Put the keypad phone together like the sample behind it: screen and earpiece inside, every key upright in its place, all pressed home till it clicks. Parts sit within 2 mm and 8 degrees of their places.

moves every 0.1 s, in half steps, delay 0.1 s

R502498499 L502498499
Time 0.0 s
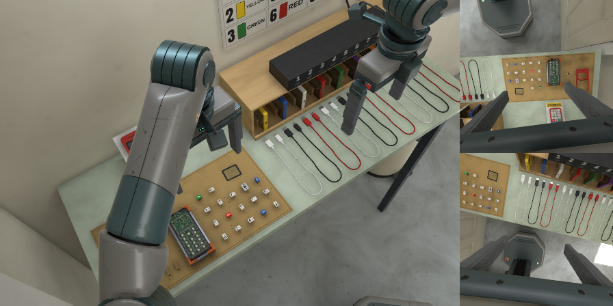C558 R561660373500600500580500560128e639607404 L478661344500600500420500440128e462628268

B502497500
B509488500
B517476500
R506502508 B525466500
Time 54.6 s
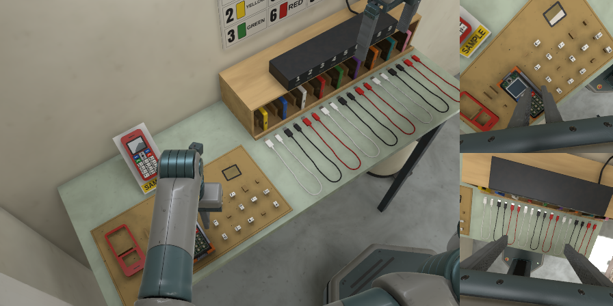C558 R576660422500600500580500560128e654608453 L469715338500600500598501482023e474645253

L530500512498606501500
L528502511500598500500
L524510508499582498500
L518524505499566498500
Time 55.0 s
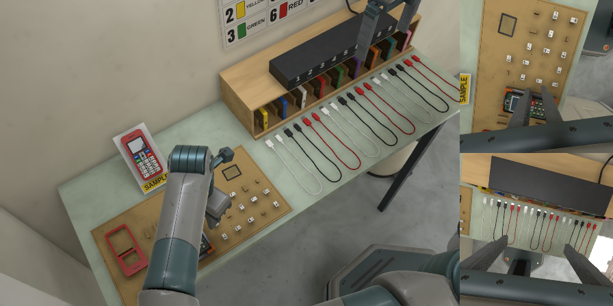C558 R576660422500600500580500560128e654608453 L473715340499600500573501431023e474644254

L512532503500546500500
L507534501500526500500
L504528500
L504518500
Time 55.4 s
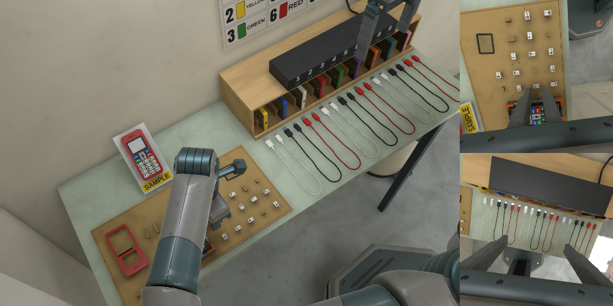C558 R576660422500600500580500560128e654608453 L475720340500600500554500416023e473646255

L504510500
hold
L502500499
hold
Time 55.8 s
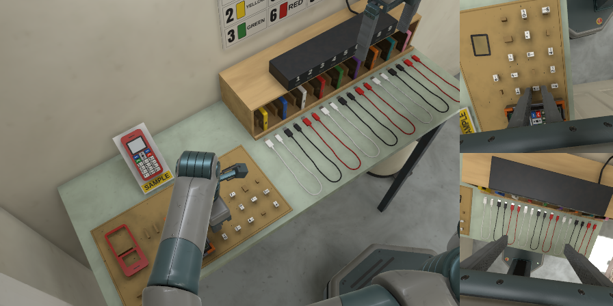C558 R576660422500600500580500560128e654608453 L475722340500600500553500415023e473646255

hold
hold
L502498499500500500496
hold
L502498499500500500496
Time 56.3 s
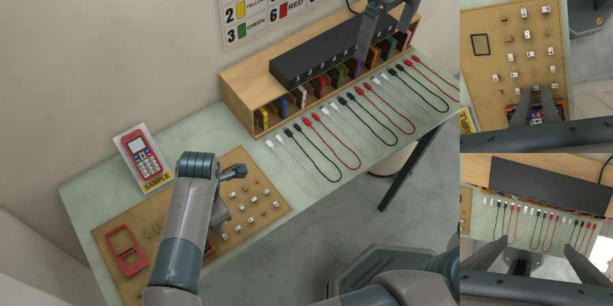C558 R576660422500600500580500560128e654608453 L475723340500600500553500415019e473646255

hold
L504498500500500500496
hold
L504494500
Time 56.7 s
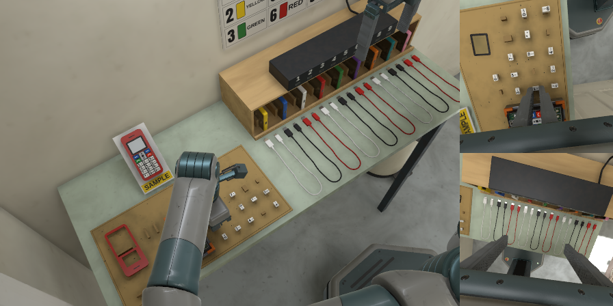C558 R576660422500600500580500560128e654608453 L475723340500600500553500415014e473646255

L502486499
L502472499501498502497
L498458496501488502500
L494450492500474500497
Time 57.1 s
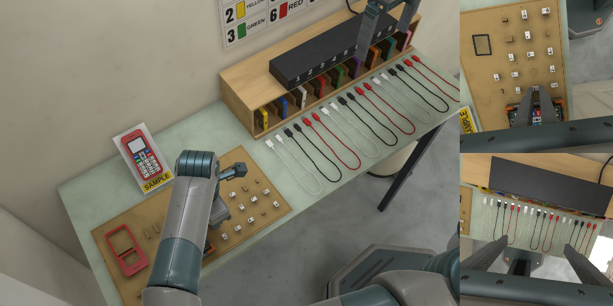C558 R576660422500600500580500560128e654608453 L475720340500600500554500416014e473646255

L487460486500454500500
L480474481500436500500
L474488475500418500500e506498484
L472496469500404500500e507496479
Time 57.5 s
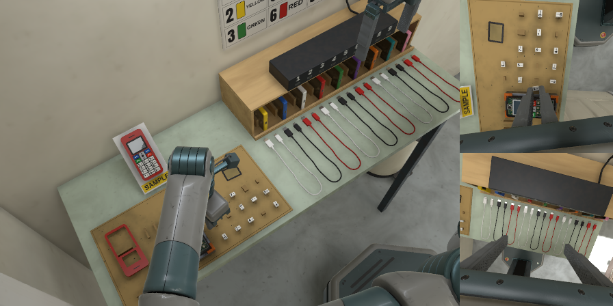C558 R576660422500600500580500560128e654608453 L471715337500600500577500436014e474645252

L470498466500396500500
L467498465500390500500
L468496467500390500500
L466496467501392502500
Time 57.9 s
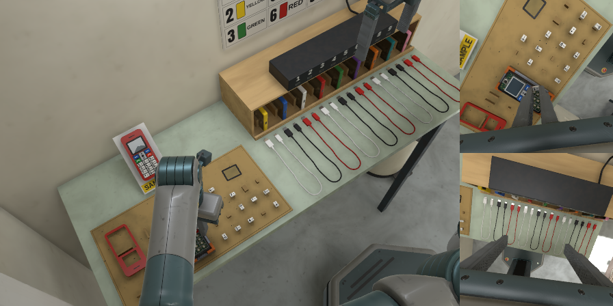C558 R576660422500600500580500560128e654608453 L466715332500600500599500488014e476645247

L470498470499398503500
L473498473499408503500
L480500477500426500500
L484504481500444500500
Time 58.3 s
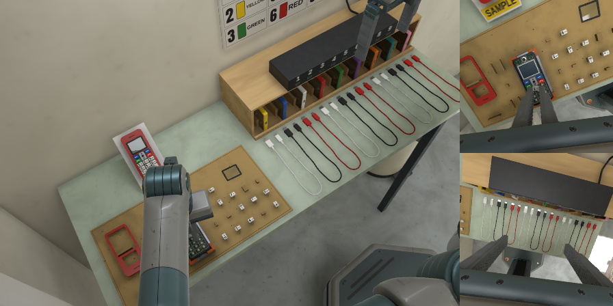C558 R576660422500600500580500560128e654608453 L461715328500600500592500539014e477646244

L492506488500466500500
L497506495
hold
L502500499
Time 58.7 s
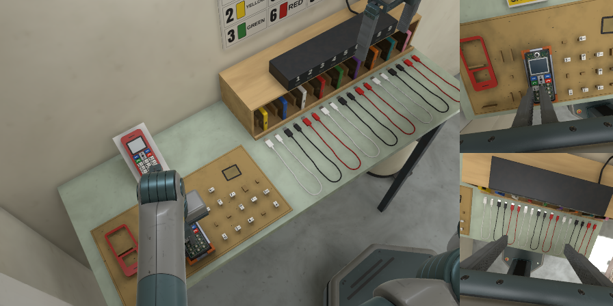C558 R576660422500600500580500560128e654608453 L460716327500600500585500552014e477647243

L502498499501498502500
hold
hold
L502498499500500500500
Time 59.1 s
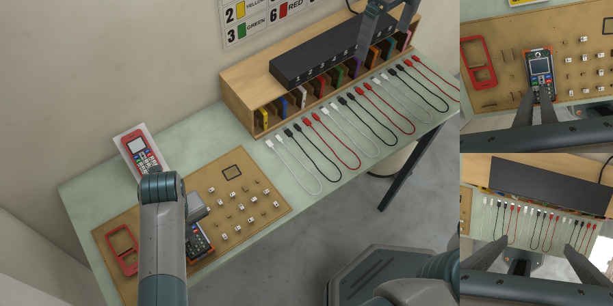C558 R576660422500600500580500560128e654608453 L460716326499600500585500553014e478647243

hold
L502502499
L502506499
L502510499
L504510498
L504508498
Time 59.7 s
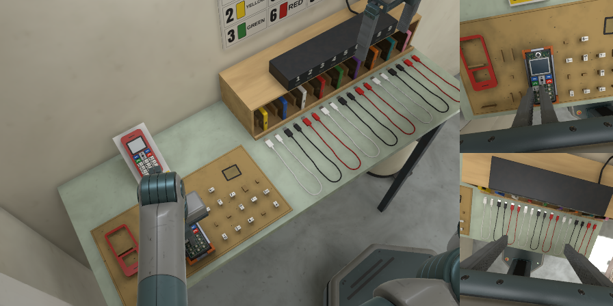C558 R576660422500600500580500560128e654608453 L459718326500600500585500553014e478647243

hold
hold
hold
L502498499500500500509
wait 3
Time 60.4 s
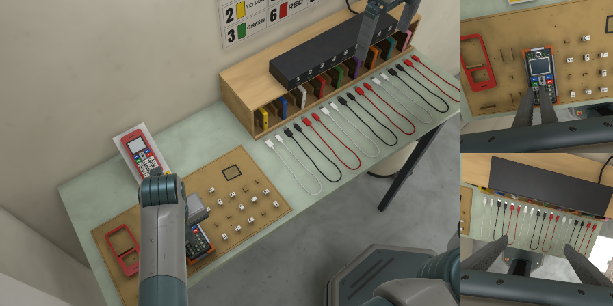C558 R576660422500600500580500560128e654608453 L460719326500600500585500553014e478647243

hold
hold
L504496500
L505490502
L506482504
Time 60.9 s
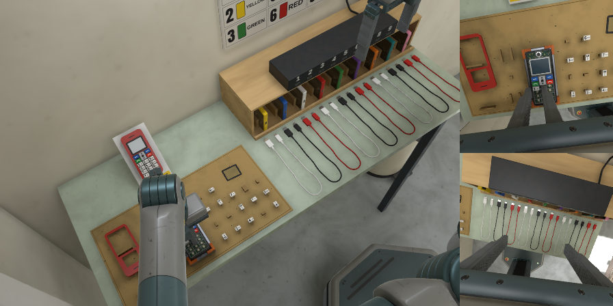C558 R576660422500600500580500560128e654608453 L460719326500600500585500553023e478647243

L514482511
L523486515e494490516
L520500515
L515510508
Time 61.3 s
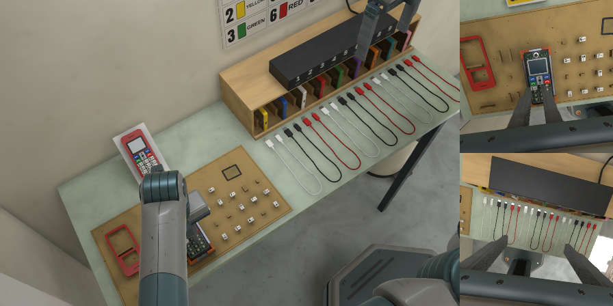C558 R576660422500600500580500560128e654608453 L462717328500600500585500553023e477646244

L508516503
L504516500
L504512500
hold
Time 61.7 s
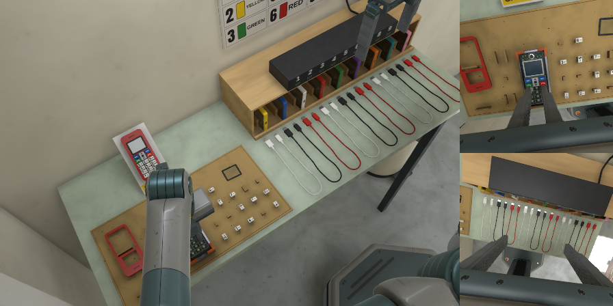C558 R577660422500600500580500560128e654607453 L463718329499600500585501553023e477646244

L502500499
L504490505
L520482537
L537480576
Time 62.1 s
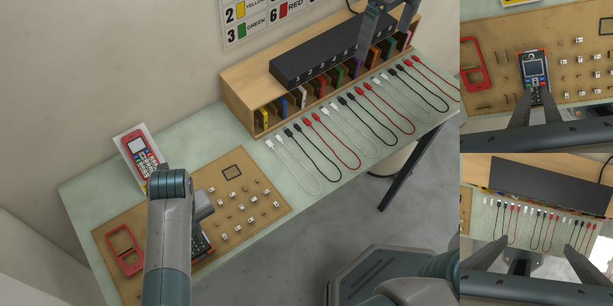C558 R576660422500600500580500560128e654608453 L463718329499600499585501553023e477646245

L549494610
L551518615e469492615
L541532585e479496586
L525532548
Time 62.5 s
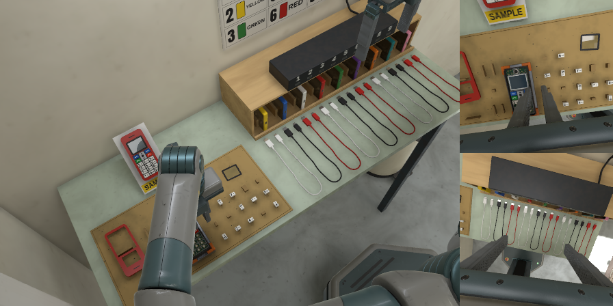C558 R577660423500600500580500560128e654607453 L469718344500600499585501553023e472645261

L512524516
L506516504
hold
hold
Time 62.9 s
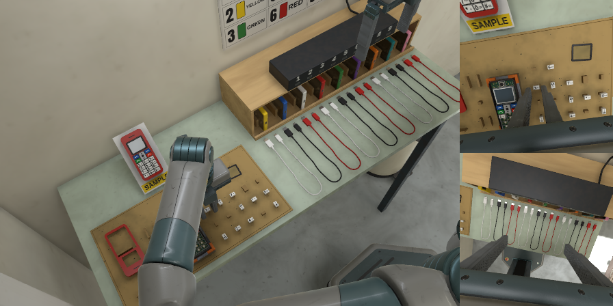C558 R576660422500600500580500560128e654608453 L471722348500600500585500553023e471645263

hold
hold
hold
L502498499500500500496
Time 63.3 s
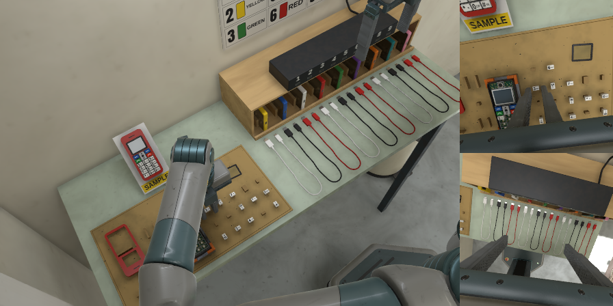C558 R576660422500600500580500560128e654608453 L471723348500600500585500553023e471645263

hold
L503498501500500500496
hold
L504496498500500500496
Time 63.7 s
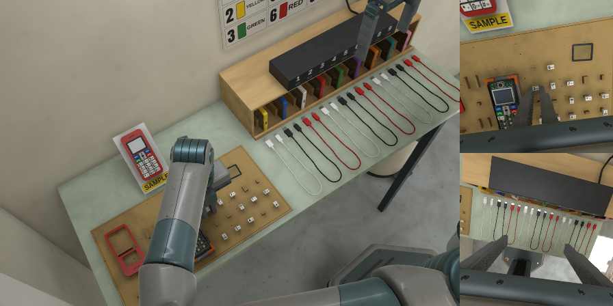C558 R576660422500600500580500560128e654608453 L471723348500600500585500553015e471645263

hold
hold
L503486501
L500474496
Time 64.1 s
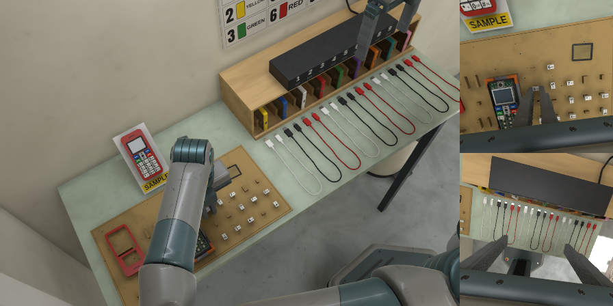C558 R576660422500600500580500560128e654608453 L471723348500600500585500553014e472645263

L491456469
L482448431
L475460403
L474482397
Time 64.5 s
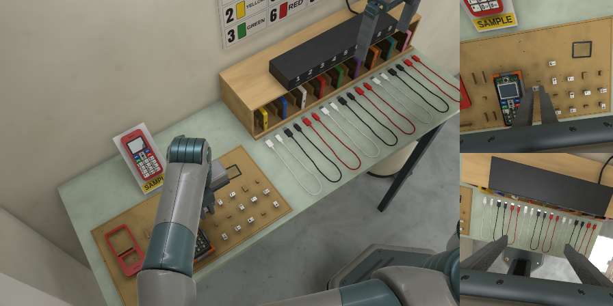C558 R576660422500600500580500560128e654608453 L469717342500600500585500553014e474645255

L482498422
L490504456
hold
hold
